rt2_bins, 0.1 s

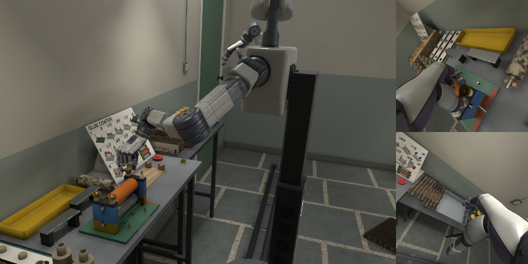R 340 -423 515, 0 0 -100, 100 0 0, 96, tips 15 -12 123, 21 106 124, 4 106 125, -13 107 122, -28 104 102. L 478 424 162, 0 0 -100, -42 -91 0, 16, tips 9 -26 124, 21 -70 125, 6 -44 70, -10 -42 62, -22 -40 57. Base. Camera -241 1412 701, 37 -88 -30, -91 -40 4

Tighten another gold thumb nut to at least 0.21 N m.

0 128 128 128 128 128 128 0 128 128 128 128 128 128 128 128 128 128 128 128 128 128 128 128 128 128 128 128 128 225 128 124 128 129 132 128 128 128 128 128 128 128 128 128 128 128 128 128
